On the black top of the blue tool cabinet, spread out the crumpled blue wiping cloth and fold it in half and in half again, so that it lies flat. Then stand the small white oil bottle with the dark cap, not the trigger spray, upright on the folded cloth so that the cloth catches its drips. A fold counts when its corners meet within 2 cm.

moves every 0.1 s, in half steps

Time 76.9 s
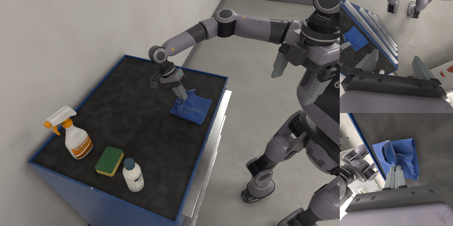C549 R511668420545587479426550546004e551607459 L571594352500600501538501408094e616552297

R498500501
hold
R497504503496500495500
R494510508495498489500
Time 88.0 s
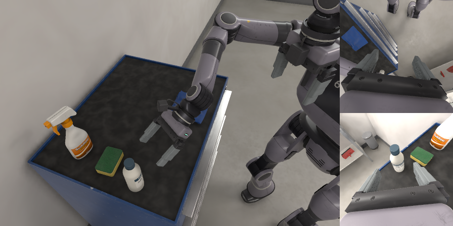C549 R479645341432560458447500585090e544597429 L571594352500600501538501408094e616552297

R457538475e497524451
R451542472499502502500e499530444
R453538474e504530447
R459536474
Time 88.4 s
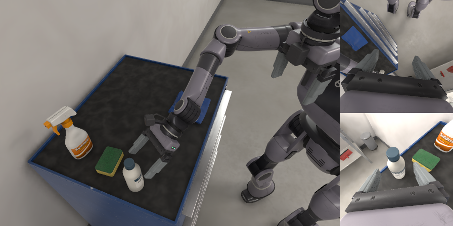C549 R470653335432560458448500585090e544603418 L571594352500600501538501408094e616552297

R462532477500500500500
R465530479500500500476
R470526482
R474522482
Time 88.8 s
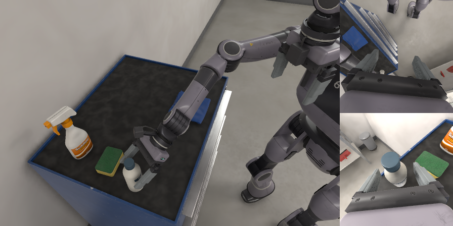C549 R462660331432560458448500585090e546610407 L571594352500600501538501408094e616552297

R483512490
hold
hold
R500500500
hold
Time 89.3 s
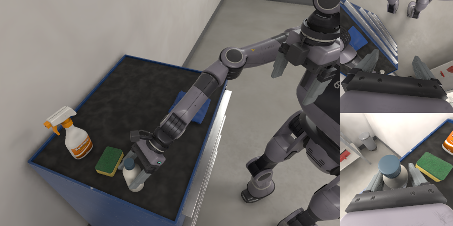C549 R460661330432560458448500585066e547613403 L571594352500600501538501408094e616552297

hold
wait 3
R502500499
hold
R500500500
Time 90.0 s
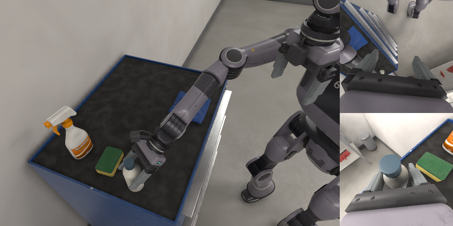C549 R460661329432560458448500585066e547613403 L571594352500600501538501408094e616552297

hold
hold
R500500500500500500494
hold
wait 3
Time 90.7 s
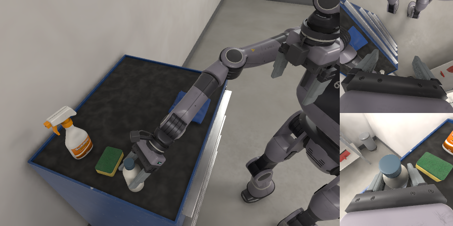C549 R460661329432560458448500585060e547613403 L571594352500600501538501408094e616552297

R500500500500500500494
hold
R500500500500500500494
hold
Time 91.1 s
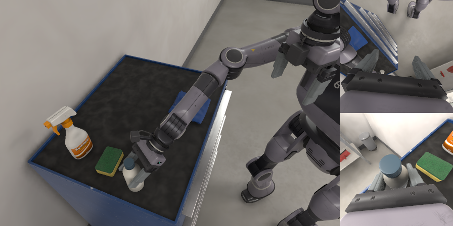C549 R460661329432560458448500585056e547613403 L571594352500600501538501408094e616552297

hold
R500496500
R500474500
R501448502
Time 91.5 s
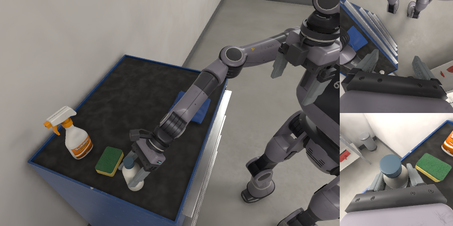C549 R460658329432560458448500585056e547612403 L571594352500600501538501408094e616552297

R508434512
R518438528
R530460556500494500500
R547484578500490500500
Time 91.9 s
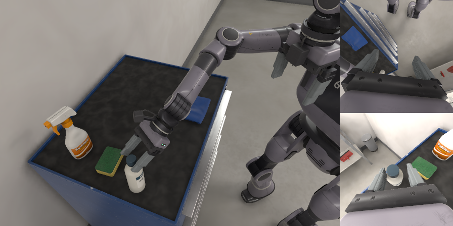C549 R465647337432559456446500584057e544602416 L571594352500600501538501408094e616552297

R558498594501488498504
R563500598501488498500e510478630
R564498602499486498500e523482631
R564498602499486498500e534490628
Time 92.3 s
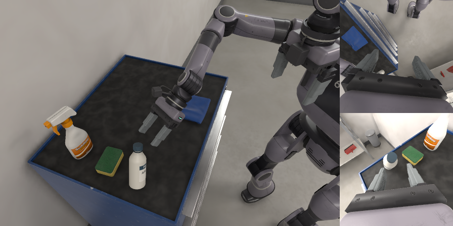C549 R478646358437560451439500579054e546597443 L571594352500600501538501408094e616552297

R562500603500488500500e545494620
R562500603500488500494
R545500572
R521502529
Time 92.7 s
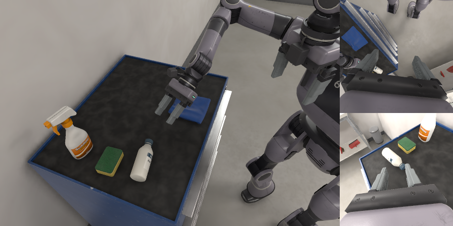C549 R489646376440559446434500575045e556597466 L571594352500600501538501408094e616552297

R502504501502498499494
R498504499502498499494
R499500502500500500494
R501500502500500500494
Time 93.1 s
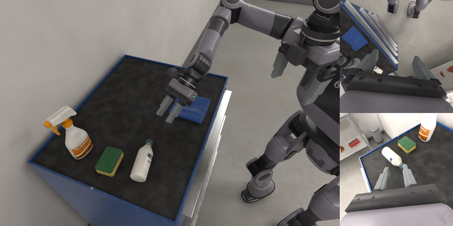C549 R489646376440560446433500574033e556597466 L571594352500600501538501408094e616552297

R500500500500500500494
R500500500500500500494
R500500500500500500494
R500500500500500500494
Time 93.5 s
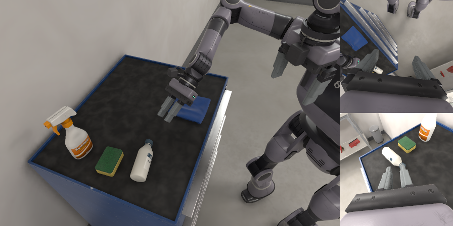C549 R489646376440560446433500574021e556597466 L571594352500600501538501408094e616552297

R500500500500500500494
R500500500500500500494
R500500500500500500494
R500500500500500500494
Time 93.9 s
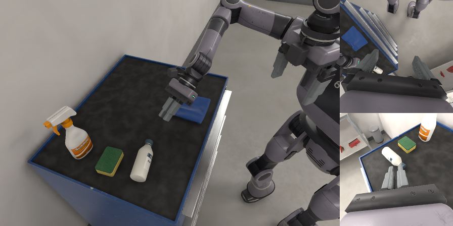C549 R489646376440560446433500574008e556597466 L571594352500600501538501408094e616552297

R500500500500500500496
R500500500500500500497
R498504499502498499540
R488514489506486500540
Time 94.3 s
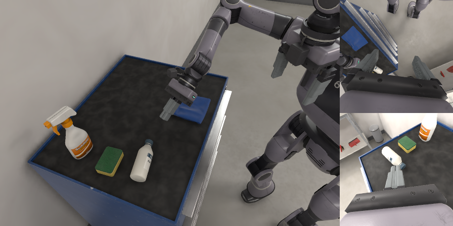C549 R489647375441561446432499573001e556597466 L571594352500600501538501408094e616552297

R479524477511474501540
R473530470513468502540
R468530469513466502540
R466532468516464504538e472542454
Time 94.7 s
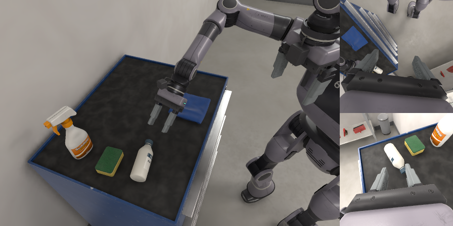C549 R483653369454566440417492555061e551595458 L571594352500600501538501408094e616552297

R462538463518460503500e473570449
R464544462519456503500e472572431 Le498502501
R470538467515460502500
R479526477511470501500
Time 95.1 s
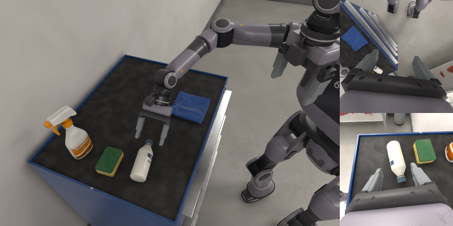C549 R476661362472573437405488527076e546609445 L571594352500600501538501408094e616552297

R487514489507484502500
R495504495503494503500
hold
hold
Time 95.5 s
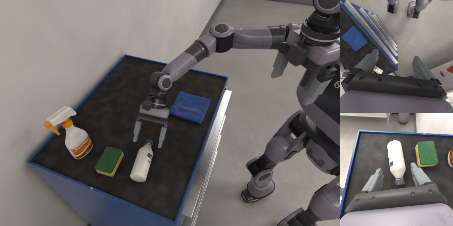C549 R475662360475574437403486522076e545611440 L571594352500600501538501408094e616552297

R495514489
R489530476
R486540466
R486538466
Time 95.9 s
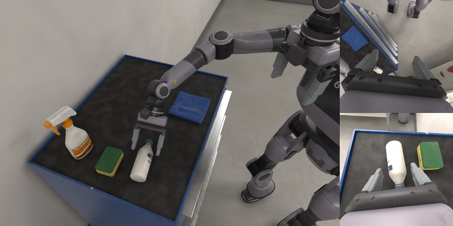C549 R473668355475574437403486522076e544614433 L571594352500600501538501408094e616552297

R490532472
R492526477500500500494
R491522482
R493520483
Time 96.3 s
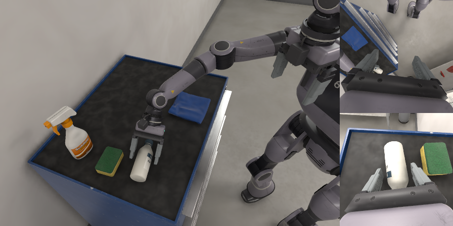C549 R471674351475574437403486522076e544619424 L571594352500600501538501408094e616552297

R497512488
hold
R498500501
hold
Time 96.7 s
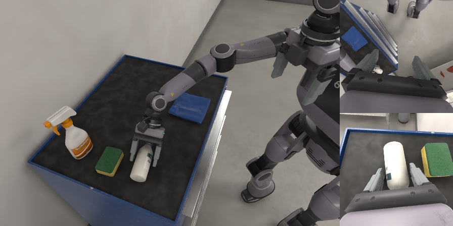C549 R471675350475574437403486522070e545620422 L571594352500600501538501408094e616552297

hold
hold
R500500500500500500492
hold
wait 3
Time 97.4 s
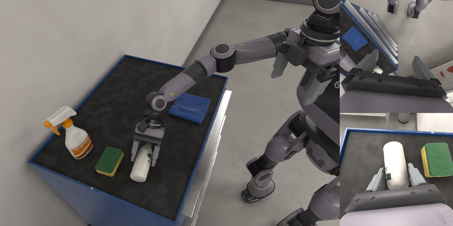C549 R471675350475574437403486522062e545620421 L571594352500600501538501408094e616552297

R500500500500500500492
hold
R500500500500500500492
hold
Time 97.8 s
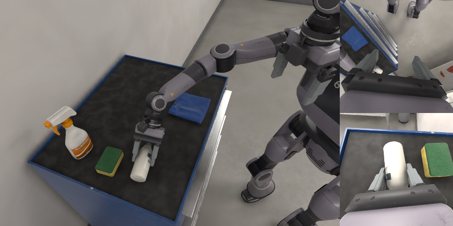C549 R471675350475574437403486522055e545620422 L571594352500600501538501408094e616552297

hold
R502492501
R503478503
R504468505
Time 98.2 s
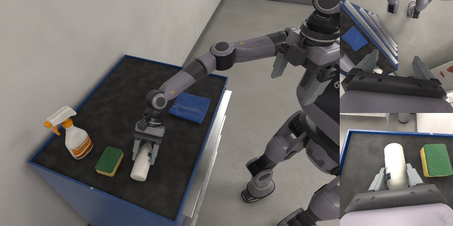C549 R471672350475574437403486522054e544619423 L571594352500600501538501408094e616552297

R505466505
R505472505
hold
R500496500
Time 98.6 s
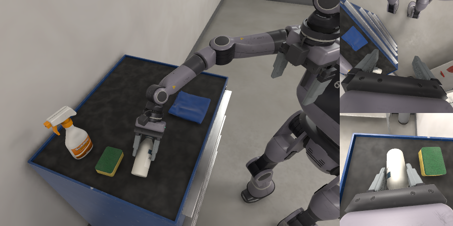C549 R472668351475574437403486522053e544616427 L571594352500600501538501408094e616552297

R499500498500500500492
hold
hold
hold
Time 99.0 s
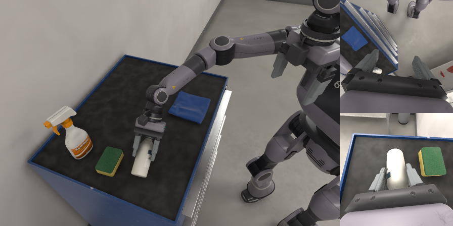C549 R472668351475574437403486522053e544616426 L571594352500600501538501408094e616552297

hold
hold
R505496509508498498500
R511490518516496498500
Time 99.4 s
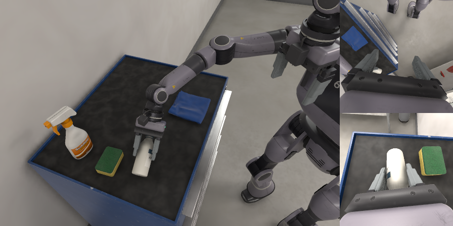C549 R473668352476576440403486521053e544615426 L571594352500600501538501408094e616552297

R518484526526494497500
R524480535532494495500
R527478542538492493500
R528478548540492493500
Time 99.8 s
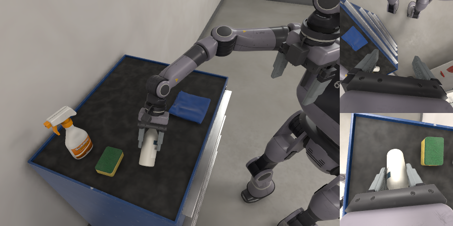C549 R478664360482589459402486512053e543607427 L571594352500600501538501408094e616552297

R530482548540490495500
R530486548540490495500
R529490544540492493500
R526494540541492492500
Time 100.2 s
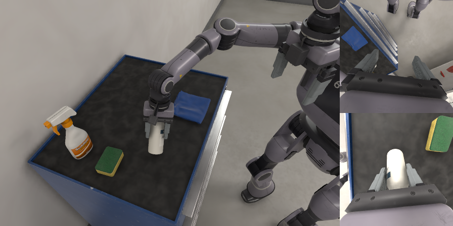C549 R484661369488598486401488502053e544599426 L571594352500600501538501408094e616552297

R527498542542490494500
R529498544542490494500
R530496546540492493500
R530498546540492493500e505482480
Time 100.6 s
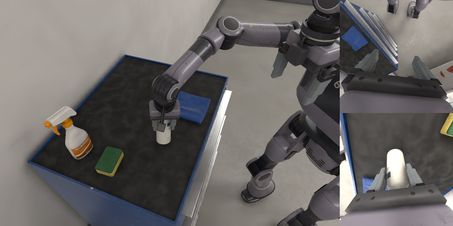C549 R490661379493599515400494493053e544596421 L571594352500600501538501408094e616552297

R525498543536492494500
R522496535530492496500
R518496526524494495500
R512496520518496497500
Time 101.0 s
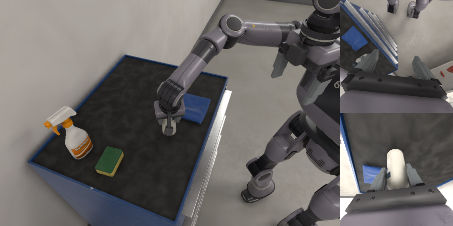C549 R494660386495594535401500487053e545593419 L571594352500600501538501408094e616552297

hold
hold
R502500499
hold
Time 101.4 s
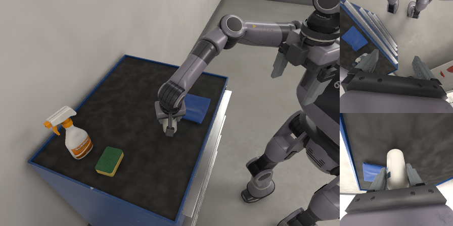C549 R495660386495593537401500487053e545593418 L571594352500600501538501408094e616552297

hold
R500482500
R501466504
R511464516
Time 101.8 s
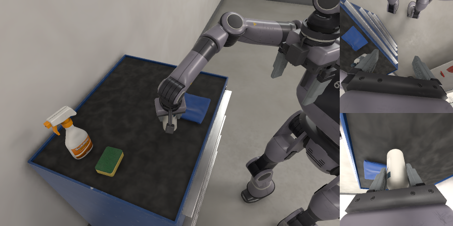C549 R495656387495593537401500487053e545592419 L571594352500600501538501408094e616552297

R521476529
R530488546
R537494558
R543498565
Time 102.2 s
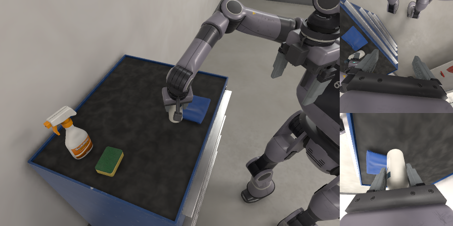C549 R502654397495593537401500487053e546587431 L571594352500600501538501408094e616553297

R543498565
R543498563
R540498561
R540498561e525490566
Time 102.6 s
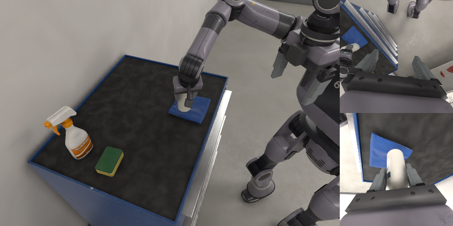C549 R511654411495593537401500487053e550584448 L571594352500600501538501408094e616553297

R537500556e524500562
R529508544e515522552
R521518529e508524535
R511528516
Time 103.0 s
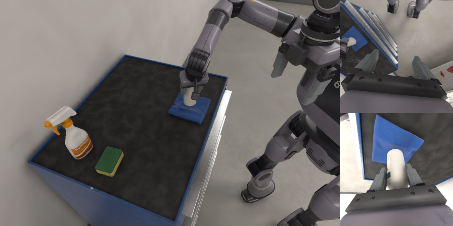C549 R517656419495593537401500487053e554587459 L571594352500600501538501408094e616552297

R504532505
R502528501
R500520500
R499516498
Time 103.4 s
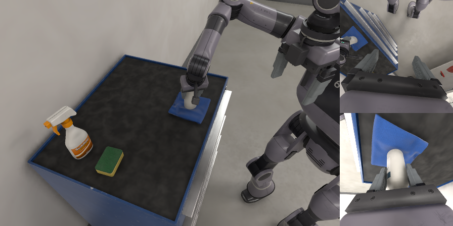C549 R517662419495593537401500487053e553589459 L571594352500600501538501408094e616552297

R499514498
R500508500
hold
R500504500
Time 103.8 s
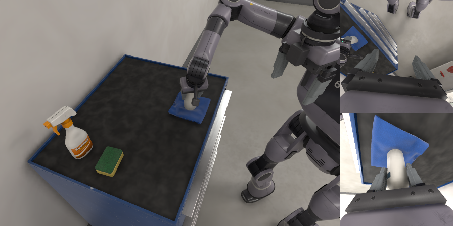C549 R517663419495593538401500487053e553590458 L571594352500600501538501408094e616552297

hold
R500504500500500500533
hold
hold
